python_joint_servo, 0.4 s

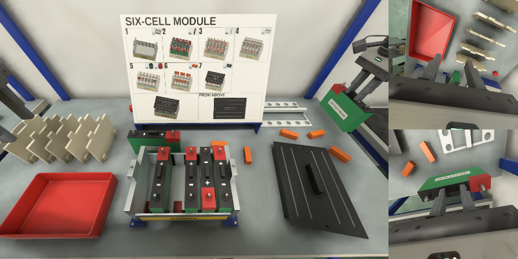R joints 107 52 -119 47 -72 87 81, 524 -507 142, 0 0 -100, 100 0 0, 28. L joints 136 81 -116 123 -74 103 -40, 320 342 217, 0 0 -100, 99 15 0, 50. Torso joints 412. Base. Head 0 49. Camera 119 -1 432, 66 0 -75, 0 -100 0
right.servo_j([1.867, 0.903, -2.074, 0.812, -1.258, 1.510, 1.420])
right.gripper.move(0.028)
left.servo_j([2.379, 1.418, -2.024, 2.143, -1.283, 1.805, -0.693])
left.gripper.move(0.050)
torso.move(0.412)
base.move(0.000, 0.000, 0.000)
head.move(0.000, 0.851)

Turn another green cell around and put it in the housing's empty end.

right.servo_j([1.901, 0.911, -2.071, 0.834, -1.267, 1.533, 1.421])
right.gripper.move(0.000)
left.servo_j([2.379, 1.424, -2.024, 2.146, -1.285, 1.806, -0.695])
